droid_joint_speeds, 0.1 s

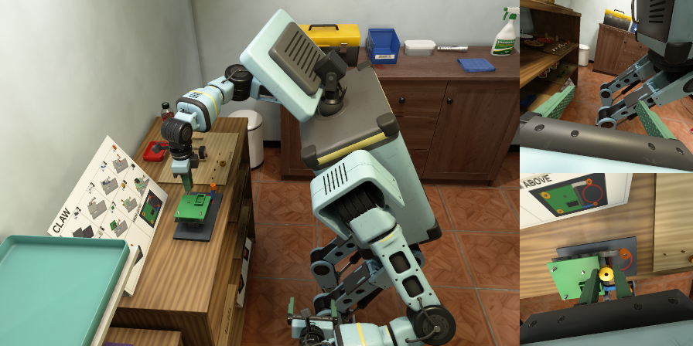R joints 129 8 -100 73 104 -86 -116, 554 -11 976, -1 -1 -100, -2 -100 1, 24. L joints -16 32 20 109 -70 96 -107, 166 287 752, -9 -96 -27, -100 8 1, 110. Torso joints 406. Base. Camera 260 990 1839, 5 -77 -63, -100 -2 -4

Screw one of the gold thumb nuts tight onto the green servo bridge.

[0.13, -0.77, -0.20, -0.87, 0.34, 0.00, -0.15, 0.87, -0.01, 0.01, 0.02, 0.03, 0.02, 0.00, 0.02, 0.00, -0.010, 0.000, 0.000, 0.00]
